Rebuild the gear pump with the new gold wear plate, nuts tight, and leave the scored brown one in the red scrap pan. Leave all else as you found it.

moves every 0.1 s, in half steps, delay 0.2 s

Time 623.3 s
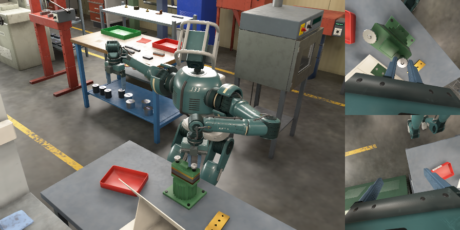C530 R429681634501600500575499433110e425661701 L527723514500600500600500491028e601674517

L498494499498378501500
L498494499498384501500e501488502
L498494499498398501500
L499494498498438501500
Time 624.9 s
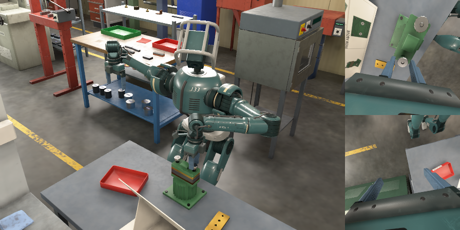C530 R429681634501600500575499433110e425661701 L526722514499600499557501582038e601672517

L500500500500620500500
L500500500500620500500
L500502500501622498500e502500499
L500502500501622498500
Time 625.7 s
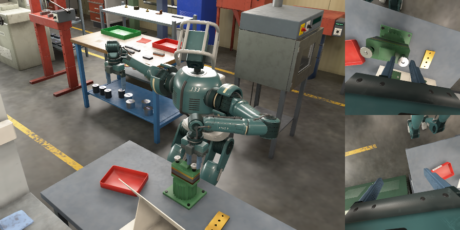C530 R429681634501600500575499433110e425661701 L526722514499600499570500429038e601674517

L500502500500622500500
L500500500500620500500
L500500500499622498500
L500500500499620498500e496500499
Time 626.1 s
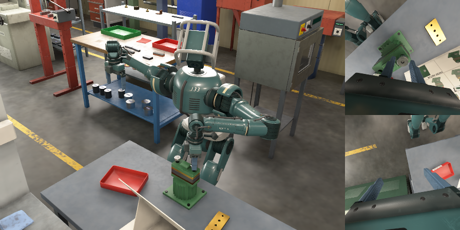C530 R429681634501600500575499433110e425660701 L526722514499600500489499401038e601675517

L500500500500620500500
L500500500500622500500
L500502500500622500500e500500500
L500502500500620500500
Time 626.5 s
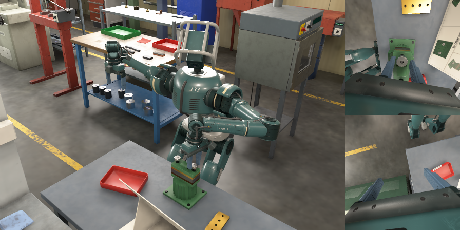C530 R429681634501600500575499433110e425661701 L526722514499600499415499447038e601676517

L500500500500620500500
L500500500499618498500
L500500500500614500500e500502500
L500502500500600500462
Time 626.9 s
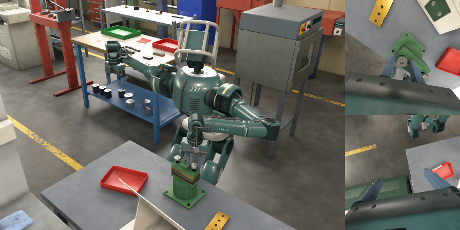C530 R429681634501600500575499433110e425660701 L526722514500600500405500532038e601677517

L500500500500560500500
L500500500500524500500
hold
L498500501500492500500
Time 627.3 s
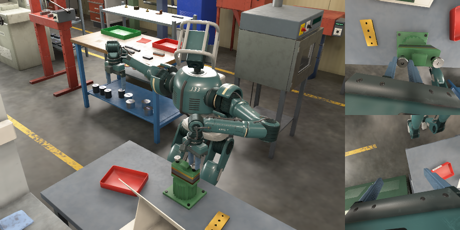C530 R429681634501600500575499433110e425661701 L527723514500600499439500579029e601677516

L498498501500456500500
L498498501501418502500e502494501
L498498501501392502500
L499498502498382501500
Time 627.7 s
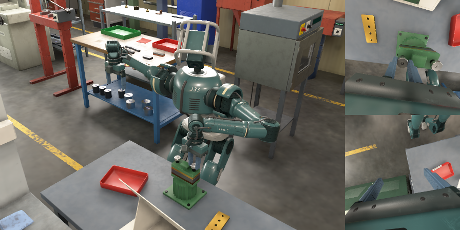C530 R429681634501600500575499433110e425661701 L527723514500600499424500565028e601677516

L499498502498380501500
L497498503501378502500e502494501
L497498503501376502500
L496496501501378502500
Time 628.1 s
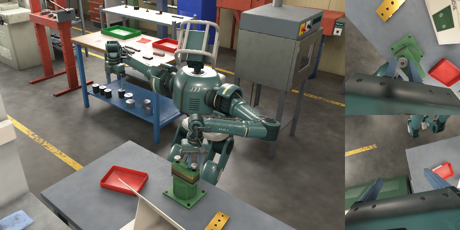C530 R429681634501600500575499433110e425660701 L527723514500600499401500486028e601677517

L496496501499380502500e502492501
L496496501499378502500
L496496501499378502500
L496496501499376502500
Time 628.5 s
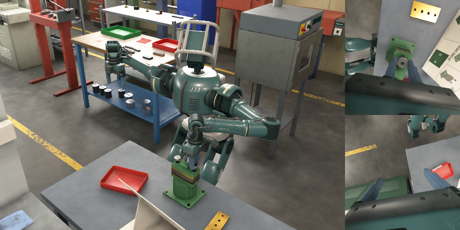C530 R429681634501600500575499433110e425661701 L527723514501600500449500414028e601675517

L496496501499378502500e501490502
L496496499499378502500
L496496499498380501500
L496494499498378501500
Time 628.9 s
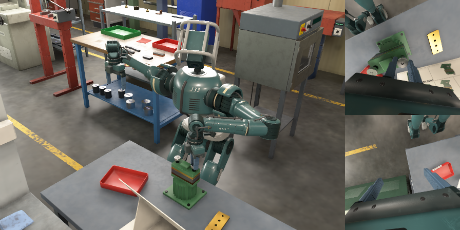C530 R429681634501600500575499433110e425661701 L527723514500600500535500407028e601675517

L496494499496378501500
L496494499496378501500e502490501
L496494499498378501500
L498494499498378501500
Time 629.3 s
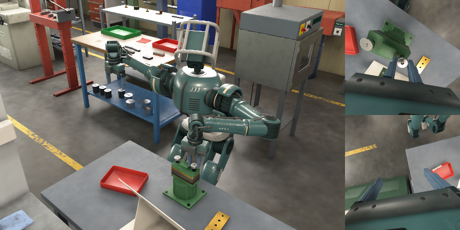C530 R429681634501600500575499433110e425661701 L527722514500600500595500469028e601674517

L498494499498378501500
L498494499498380501500e501488502
L499498498498386501500
L500498500501398502500
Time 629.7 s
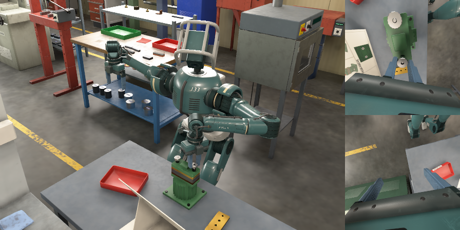C530 R429681634501600500575499433110e425661701 L526722514500600500584500555028e601673517

L498498501501438502500
L500500500500478500500
hold
hold
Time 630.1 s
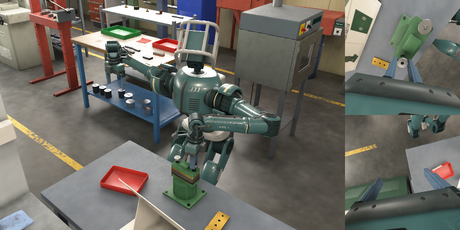C530 R429681634501600500575499433110e425661701 L526721514500600500539500592028e601672517

L500492500
L500484500
L500482500
L500486500
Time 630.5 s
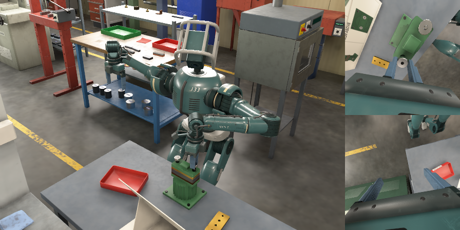C530 R429681634501600500575499433110e425661701 L526721514500600500539500592028e601672517

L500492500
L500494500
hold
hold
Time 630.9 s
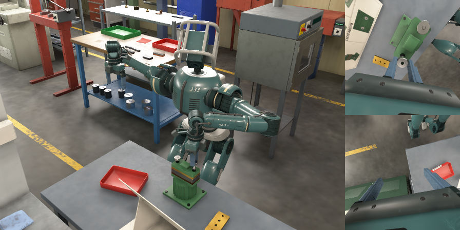C530 R429681634501600500575499433110e425661701 L526718514500600500539500592028e601671517

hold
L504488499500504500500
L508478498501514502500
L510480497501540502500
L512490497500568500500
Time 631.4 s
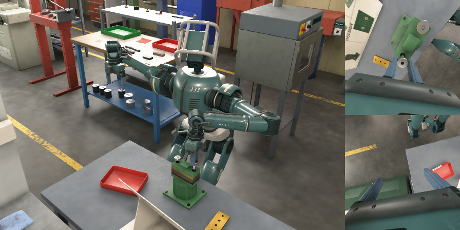C530 R429681634501600500575499433110e425661701 L527717514500600500540500592028e601671518

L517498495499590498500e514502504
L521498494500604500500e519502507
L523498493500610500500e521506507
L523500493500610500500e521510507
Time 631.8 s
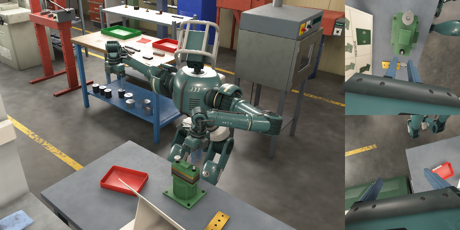C530 R429681634501600500575499433110e425661701 L529714513499600500576501565022e603671518

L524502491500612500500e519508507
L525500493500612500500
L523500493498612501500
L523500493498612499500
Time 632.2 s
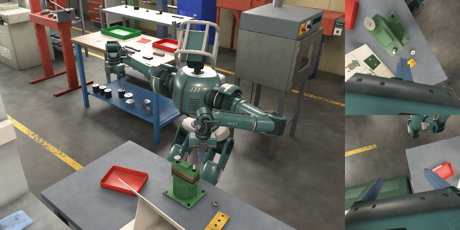C530 R429681634501600500575499433110e425661701 L534714512499600500599501489000e608673520

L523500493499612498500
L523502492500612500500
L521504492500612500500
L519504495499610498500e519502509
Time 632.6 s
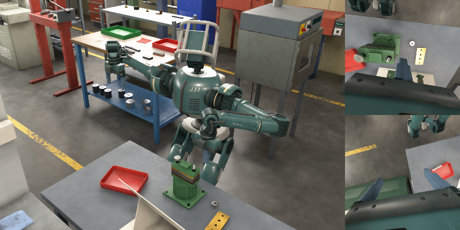C530 R429681634501600500575499433110e425661701 L539714510499600500559500419000e612675522

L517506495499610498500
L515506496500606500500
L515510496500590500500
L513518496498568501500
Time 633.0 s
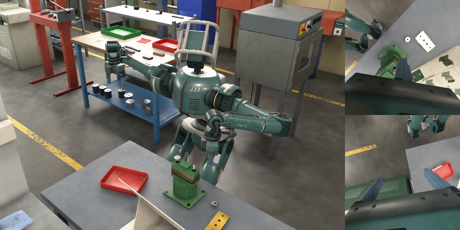C530 R429681634501600500575499433110e425661701 L544715509499600500481500402000e616677523

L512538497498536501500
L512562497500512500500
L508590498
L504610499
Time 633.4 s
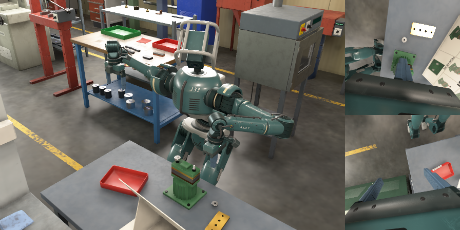C530 R429681634501600500575499433110e425661701 L547719508499600499436499423000e619679525

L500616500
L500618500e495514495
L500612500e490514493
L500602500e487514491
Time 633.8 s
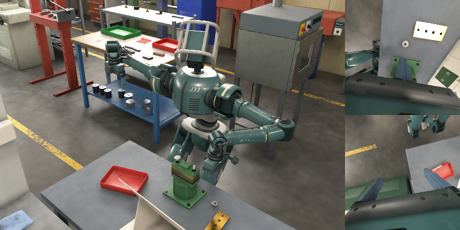C530 R429681634501600500575499433110e425661701 L548742508500600500435499424000e621684526

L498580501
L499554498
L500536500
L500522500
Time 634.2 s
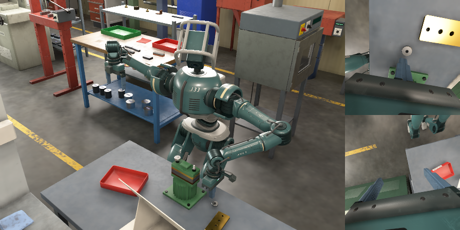C530 R429681634501600500575499433110e425661701 L548763508500600500435499424000e618687524

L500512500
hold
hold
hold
